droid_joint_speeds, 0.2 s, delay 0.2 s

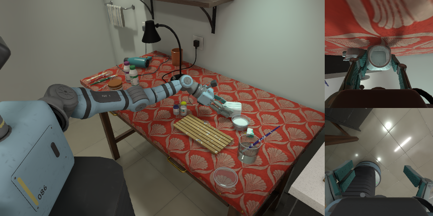R joints 70 0 45 0 -115 0, 553 -212 67, 0 0 -100, 0 -100 0, 120. L joints 50 42 35 70 -52 123, 613 520 40, 84 -12 -53, 14 99 0, 57. Torso joints 189. Camera 417 -304 651, -10 80 -59, 99 7 -7

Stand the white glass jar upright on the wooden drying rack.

[0.01, 0.00, -0.02, 0.00, 0.01, 0.00, 0.00, -0.16, 0.14, 0.50, -0.11, -0.28, -0.45, 0.63, 0.000]
